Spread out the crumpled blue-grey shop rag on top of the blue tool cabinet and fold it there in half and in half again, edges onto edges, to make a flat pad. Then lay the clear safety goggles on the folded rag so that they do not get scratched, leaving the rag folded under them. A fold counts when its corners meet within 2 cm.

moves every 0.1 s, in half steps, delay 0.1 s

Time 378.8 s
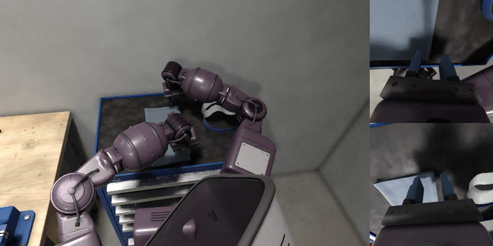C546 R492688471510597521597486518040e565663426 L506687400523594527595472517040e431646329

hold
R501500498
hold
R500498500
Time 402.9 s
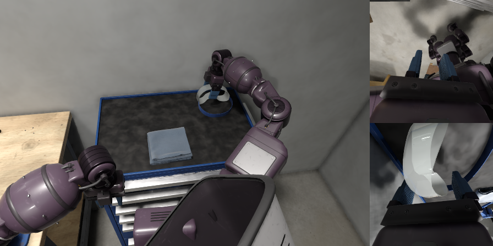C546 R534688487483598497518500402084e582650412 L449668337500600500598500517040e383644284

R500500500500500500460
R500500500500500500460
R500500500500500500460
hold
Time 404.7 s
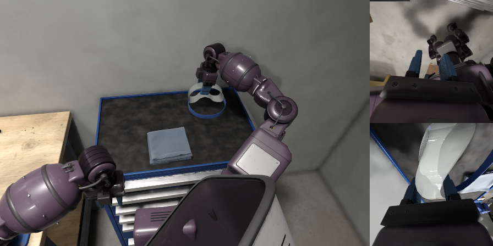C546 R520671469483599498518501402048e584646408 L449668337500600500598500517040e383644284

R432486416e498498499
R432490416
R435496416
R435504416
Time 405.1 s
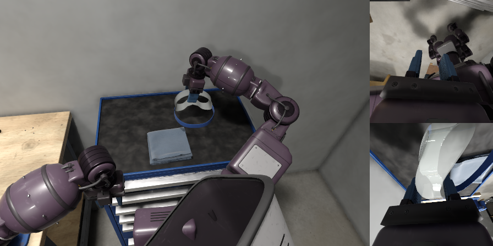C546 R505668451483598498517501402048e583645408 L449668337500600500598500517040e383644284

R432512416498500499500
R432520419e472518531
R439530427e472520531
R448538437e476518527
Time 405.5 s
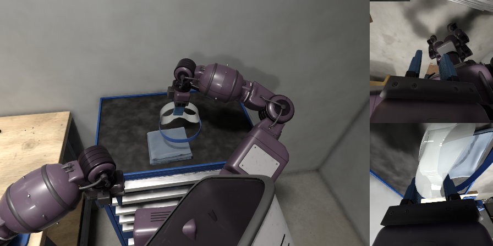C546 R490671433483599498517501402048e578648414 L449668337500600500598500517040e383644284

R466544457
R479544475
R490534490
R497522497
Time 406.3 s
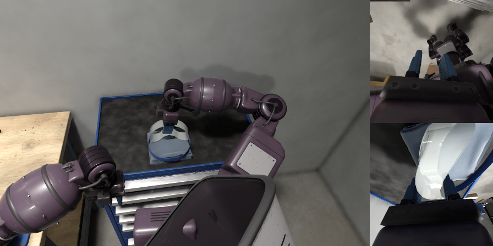C546 R483684425483598497518500402048e576649415 L449668337500600500598500517040e383644284

hold
hold
R500500500500500500537
hold
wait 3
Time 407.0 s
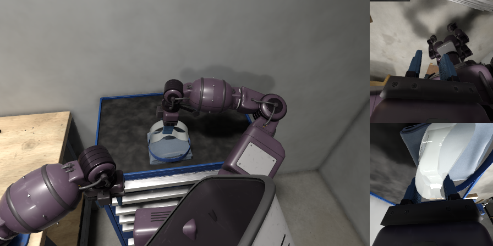C546 R483684425483598497518500402054e576649415 L449668337500600500598500517040e383644284

hold
hold
hold
R500488500
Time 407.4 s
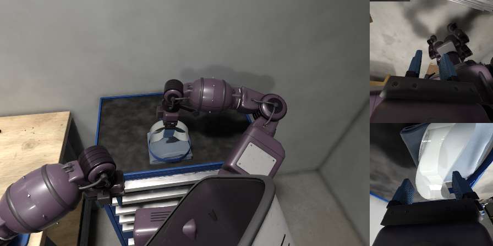C546 R483684425483598497518500402085e576649415 L449668337500600500598500517040e383644284

R500464500499500504500
R503436500499500507500
R509416495499500507500
R526416487499500507500e514496489
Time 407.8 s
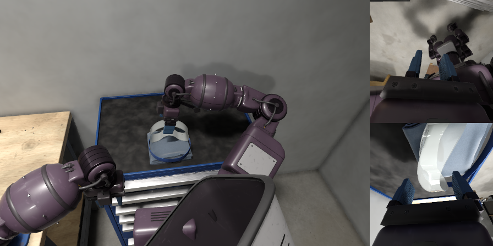C546 R484674425479598497518501402085e577649415 L449668337500600500598500517040e383644284

R549430478498498509500e542484462
R571448470498500509500e567476434
R582466466498500509500
R583480465498500509500
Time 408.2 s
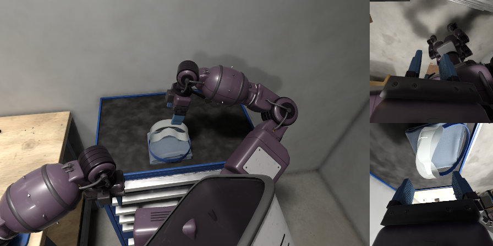C546 R496660419473596496518501402085e590645402 L449668337500600500598500517040e383644284

R582486466498500506500e570518430
R577486470498500506500e556548460
R568488473498500506500e544562481
R549492481e528548492
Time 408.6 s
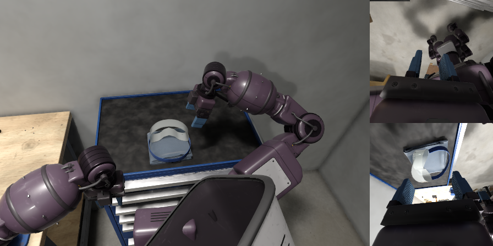C546 R513656412467594494518500402085e603653391 L449668337500600500598500517040e383644284

R522496489500498500500
hold
hold
hold
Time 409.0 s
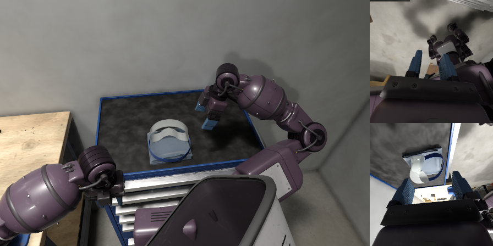C546 R518656410466594494518500402085e605656391 L449669337500600500598500517040e383644284

hold
hold
hold
hold
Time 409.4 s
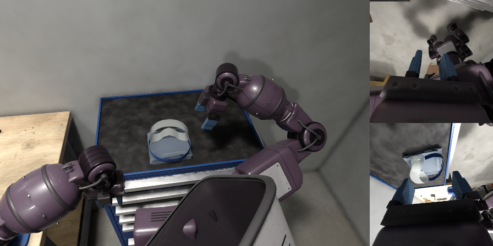C546 R518656410466594494518500402085e605656391 L449668337500600500598500517040e383644284

hold
hold
hold
hold
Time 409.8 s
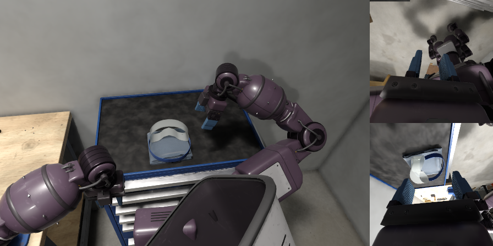C546 R518656410466594494518500402085e605656391 L449668337500600500598500517040e383644284

hold
hold
hold
hold
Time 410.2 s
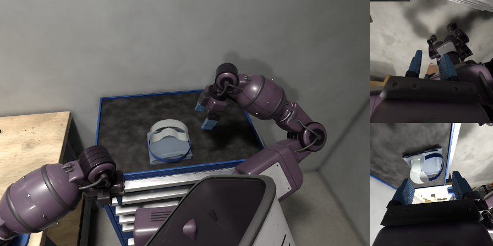C546 R518656410466594494518500402085e605656391 L449668337500600500598500517040e383644284

done
